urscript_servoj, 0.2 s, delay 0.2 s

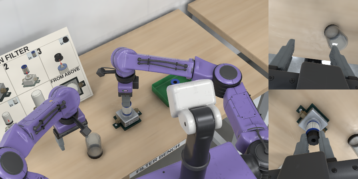R joints 96 16 91 75 -46 -116 -148, 552 -28 119, 0 0 -100, -91 42 0, 25. L joints 150 39 34 114 -29 -81 78, 450 208 143, 0 0 -100, 18 -98 0, 78. Torso joints 653. Base. Camera -368 321 1300, 61 -25 -75, -40 -92 -2
servoj([1.6765, 0.2824, 1.5943, 1.3016, -0.8082, -2.0220, -2.5799]) # right
rq_move(186) # right
servoj([2.6150, 0.6828, 0.5993, 1.9907, -0.5074, -1.4069, 1.3631]) # left
rq_move(43) # left
set_torso([0.653])
set_base([0.000, 0.000, 0.0000])

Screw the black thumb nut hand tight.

servoj([1.7922, 0.2779, 1.4310, 1.3052, -0.7423, -1.8792, -1.7972]) # right
rq_move(254) # right
servoj([2.6141, 0.6823, 0.5997, 1.9890, -0.5065, -1.4076, 1.3625]) # left
set_base([0.000, 0.000, -0.0001])
